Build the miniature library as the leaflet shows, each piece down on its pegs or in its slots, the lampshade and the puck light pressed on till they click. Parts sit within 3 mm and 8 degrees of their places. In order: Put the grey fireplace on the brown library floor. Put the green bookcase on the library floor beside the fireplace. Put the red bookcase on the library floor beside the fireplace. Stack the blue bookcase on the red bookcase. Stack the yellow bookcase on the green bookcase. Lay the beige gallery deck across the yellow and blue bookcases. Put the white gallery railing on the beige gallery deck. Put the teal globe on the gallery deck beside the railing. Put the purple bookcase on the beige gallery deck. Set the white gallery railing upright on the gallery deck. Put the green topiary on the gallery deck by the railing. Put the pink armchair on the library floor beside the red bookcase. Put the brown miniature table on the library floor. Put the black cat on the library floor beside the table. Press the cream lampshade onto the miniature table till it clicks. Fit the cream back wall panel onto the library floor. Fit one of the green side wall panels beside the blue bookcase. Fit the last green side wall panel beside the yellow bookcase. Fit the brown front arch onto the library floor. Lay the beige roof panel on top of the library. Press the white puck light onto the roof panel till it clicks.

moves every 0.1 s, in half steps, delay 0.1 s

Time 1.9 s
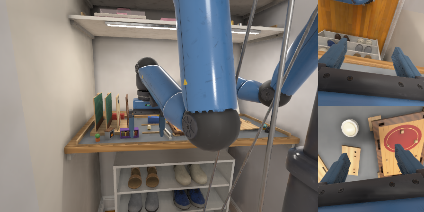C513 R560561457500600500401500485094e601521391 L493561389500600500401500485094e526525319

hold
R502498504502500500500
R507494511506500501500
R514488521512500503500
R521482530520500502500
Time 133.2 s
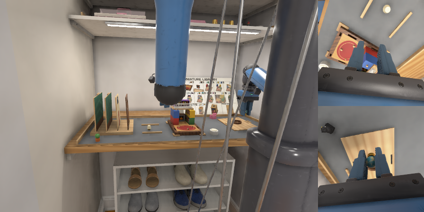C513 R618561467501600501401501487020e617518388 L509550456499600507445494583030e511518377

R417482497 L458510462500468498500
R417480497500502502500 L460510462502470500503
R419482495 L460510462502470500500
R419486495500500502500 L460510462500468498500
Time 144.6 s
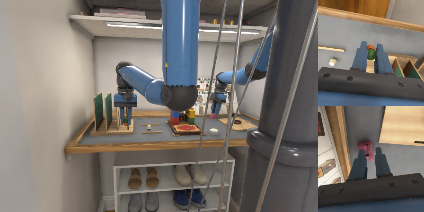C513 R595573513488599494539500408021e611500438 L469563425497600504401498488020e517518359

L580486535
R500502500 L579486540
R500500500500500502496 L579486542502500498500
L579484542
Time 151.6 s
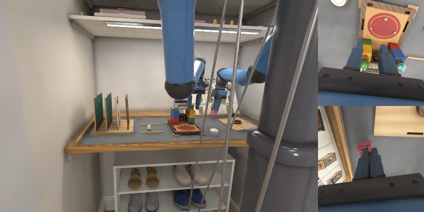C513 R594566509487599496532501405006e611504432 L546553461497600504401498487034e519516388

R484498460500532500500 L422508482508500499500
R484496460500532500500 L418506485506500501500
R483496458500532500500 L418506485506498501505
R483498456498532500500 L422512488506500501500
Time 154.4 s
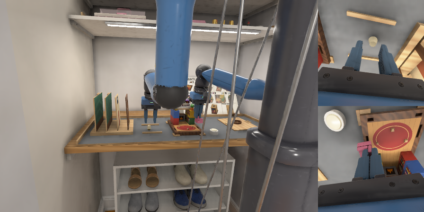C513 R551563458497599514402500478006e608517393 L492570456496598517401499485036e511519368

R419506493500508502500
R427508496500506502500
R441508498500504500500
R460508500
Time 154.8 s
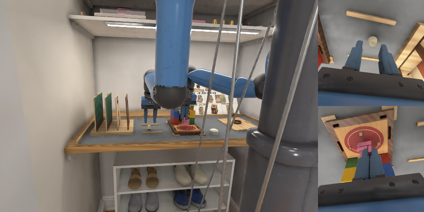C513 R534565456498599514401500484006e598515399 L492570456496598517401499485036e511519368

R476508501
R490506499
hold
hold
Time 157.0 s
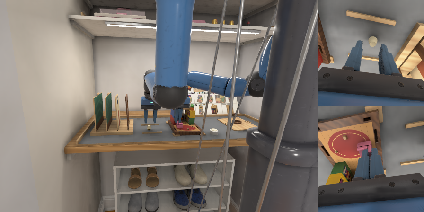C513 R527569456497599514401499485006e593514401 L492570456496598518401499485036e511519368

hold
hold
R500502502
hold
R500502500500502500500
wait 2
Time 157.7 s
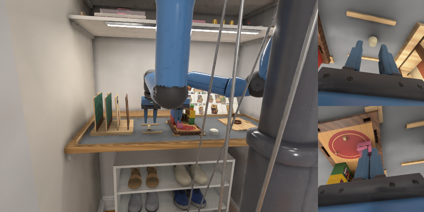C513 R527569456497599514401499486006e593514401 L492570456496598518401499485036e511519368

R500500500
hold
hold
hold
R500502500
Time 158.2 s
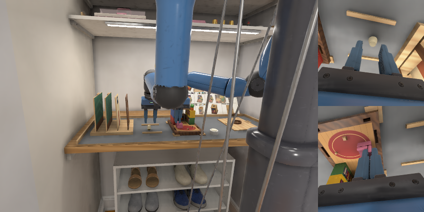C513 R527569456497599514401499486006e593514401 L492570456496598518401499485036e511519368

R500504500
hold
R500502500
R500504500
hold
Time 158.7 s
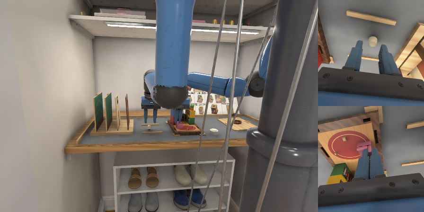C513 R527570456498599514401499486006e593514401 L492570456496598518401499485036e511519368

hold
R500500500
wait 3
R500500500500500500514
R500500500500500500513
hold
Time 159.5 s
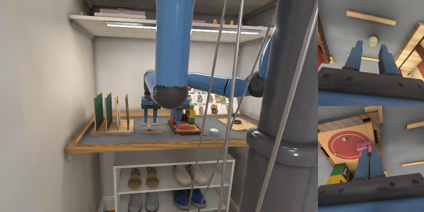C513 R527570456498599514401499486006e593514401 L492570456496598517401499485036e511519368

hold
hold
hold
hold
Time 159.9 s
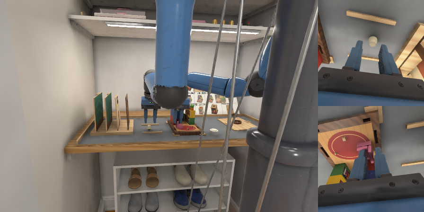C513 R527570456498599514401499486019e593514401 L492570456496598517401499485036e511519368

hold
R500488500
R502476500
R510464499
R522458500500498500503
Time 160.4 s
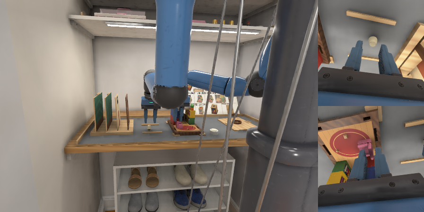C513 R528566456497599514401499486019e593514401 L492570456496598517401499485036e511519368

R547466505502498500500
R570482512504500500506
R583490519
R585492521504500500503
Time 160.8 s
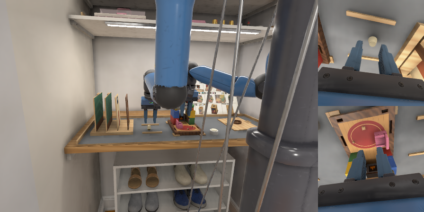C513 R539560458497599516401499485025e600516398 L492570456497598517401499485036e511519368

R585494519
R582494517504500500503
R582492517504500500500
R581492519504498498500
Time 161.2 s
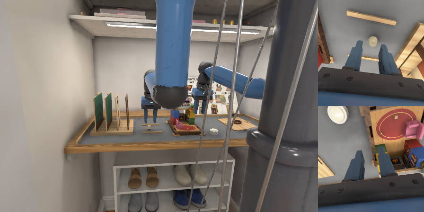C513 R558558463496598518401499485031e609518393 L492570456497598517401499485036e511519368

R577496528504498498500
R573500540504500500504
R568502551
R566504555
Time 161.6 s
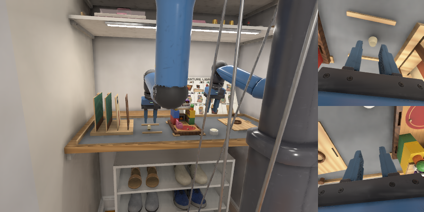C513 R575558470496598521401499484035e614518389 L492570456496598518401499485036e511519368

R565504557502500498500
R565500559504500500504
R563502560
R563502560
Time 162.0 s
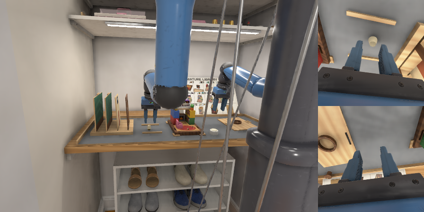C513 R590558483496598522401499484039e614518394 L492570456497598517401499485036e511519368

R563502560502502498500
R561504560504502500503
R561504560
R561502560
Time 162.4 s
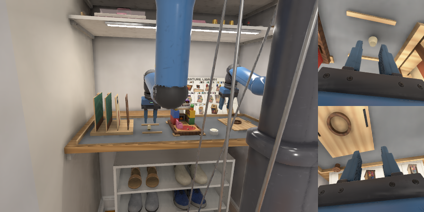C513 R604560497496597523401499485042e615516403 L492570456496598518401499485036e511519368

R563500558502500498500
R563498558504500500503
R560500556
R558502556
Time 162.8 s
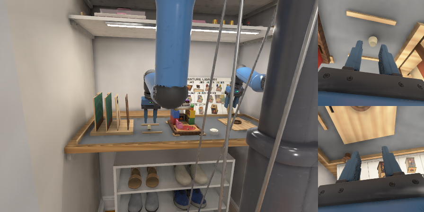C513 R618560510496597525401500484045e618513415 L492570456496598518401499485036e511519368

R560506556
R560510554502500500500
R547520543
R534528533502500498505
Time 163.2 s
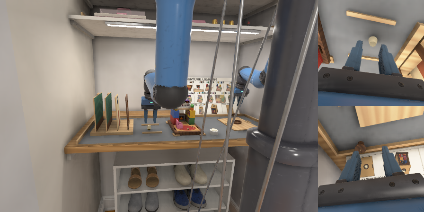C513 R631562522495597525401499484045e623507427 L492570456496598518401499485036e511519368

R522524520
R513516511
R507506505502500500497
hold
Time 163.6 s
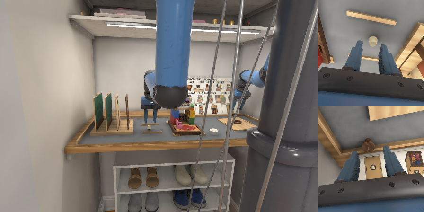C513 R635567526496597526401500484050e625504432 L492570456496598517401499485036e511519368

hold
R500500500500500500507
hold
hold
hold
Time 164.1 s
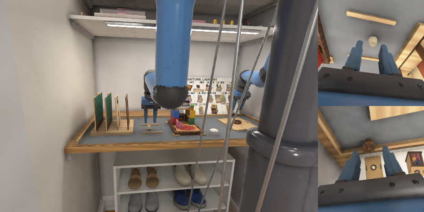C513 R635567526496597526401500484047e625504432 L492570456496598517401499485036e511519368

R500502500
R500506500
R502508500500502500503
R502510500
R502510500500500500496
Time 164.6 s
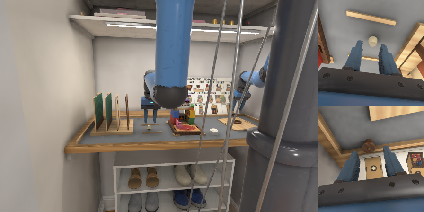C513 R635568526496597526401500485050e625504433 L492570456496598517401499485036e511519368

R502508500
R502510500
R500510500
R500510502
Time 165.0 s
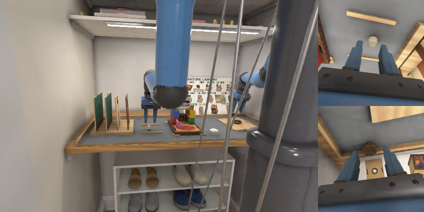C513 R636571526496597526401500485046e625503433 L492570456496598517401499485036e511519368

R502510502
R502510502
R500510502498502500500
R500510500498502500503
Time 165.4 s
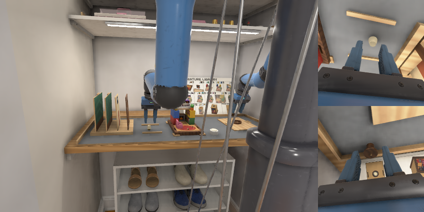C513 R636573527496597526401500485046e626503434 L492570456496598517401499485036e511519368

R500510500
R500510500
R500510502
R500510502502500500496
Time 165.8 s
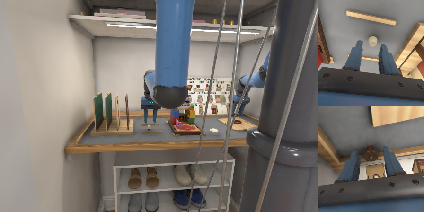C513 R636576527496597525401500486049e626502435 L492570456496598517401499485036e511519368

R500508502
R500506502
R500502502500500500506
hold
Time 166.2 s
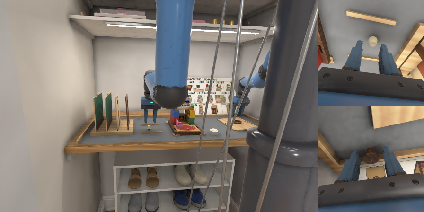C513 R636578528496597526401500486045e626501436 L492570456496598517401499485036e511519368

hold
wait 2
R500498500500500500496
hold
R500500500500500500496
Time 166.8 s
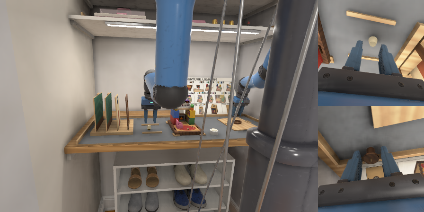C513 R636578528496597526401500486041e626501436 L492570456496598517401499485036e511519368

hold
R500500500500500500496
hold
R500498498500500500496
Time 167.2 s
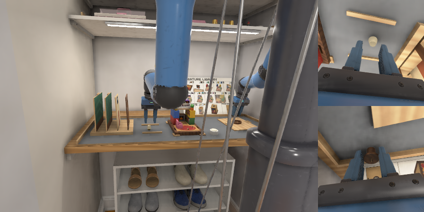C513 R636578528496597526401500486033e626501436 L492570456496598517401499485036e511519368

hold
R500500500
hold
R500500500500500500496
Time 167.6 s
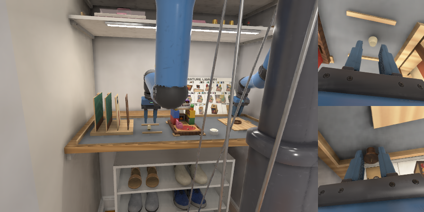C513 R636578528496597526401500486032e626501436 L492570456496598517401499485036e511519368

hold
hold
R500488498
R501474494
R499458490
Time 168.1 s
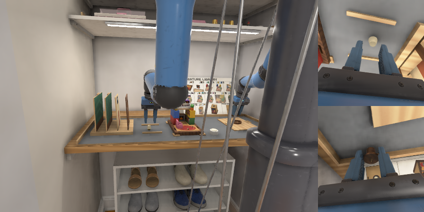C513 R636575527497597526401500486031e626502435 L492570456496598517401499485036e511519368

R495450487
R477460472
R459474458
R448486447
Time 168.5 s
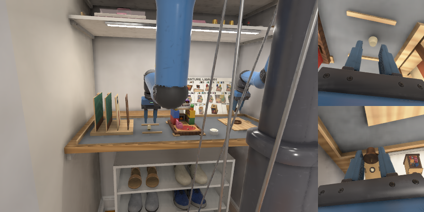C513 R633567522497597526401500486031e624506430 L492570456496598517401499485036e511519368

R439494442
R439498440
R443498440
R443498442
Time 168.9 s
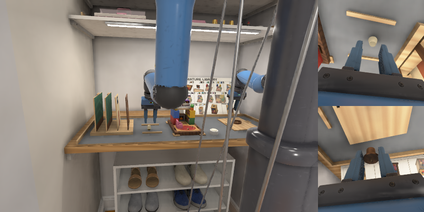C513 R620565510497597526401501486031e619512417 L492570456496598517401499485036e511519368

R441498442
R441500442
R441500440
R443498440
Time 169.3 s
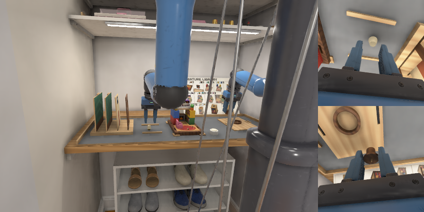C513 R605565495497597526401501486031e616517401 L492570456496598517401499485036e511519368

R443496440
R443494440498502502500
R443496440
R443498440
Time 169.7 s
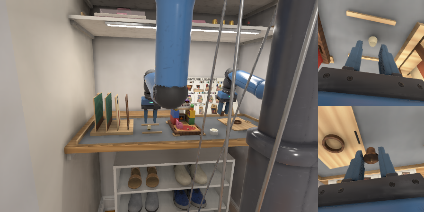C513 R594564483497597525401500487031e615518392 L492570456496598517401499485036e511519368

R441496440
R439496442500500500500
R438498444
R434500453
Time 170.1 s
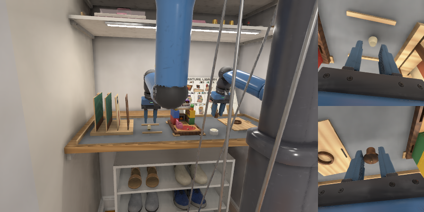C513 R581563470497597526401500487031e617519384 L492570456496598517401499485036e511519368

R430502463
R423502476
R418504485
R418504485
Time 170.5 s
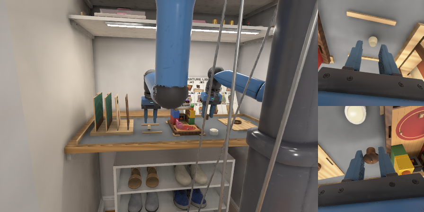C513 R565564462497597526401501487031e616519385 L492570456496598517401499485036e511519368

R424506484
R442512486
R463520490
R483522496
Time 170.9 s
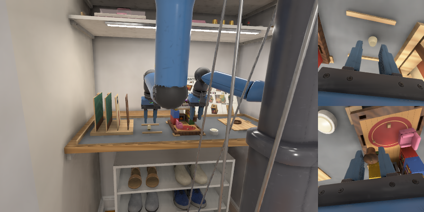C513 R550566459497597525401500487031e610518390 L492570456496598517401499485036e511519368

R496518498
R500510500
R500504500
hold
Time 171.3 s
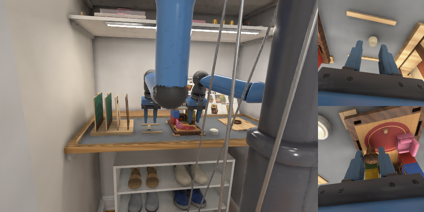C513 R549569459497597525401500487031e610518390 L492570456496598517401499485036e511519368

hold
R500500500
R500504500
R500506502
R500506502502500500500
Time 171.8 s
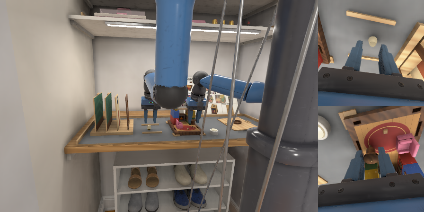C513 R548570459497597525401500487031e610518390 L492570456496598517401499485036e511519368

R498506500
R498506500
R500502500
hold
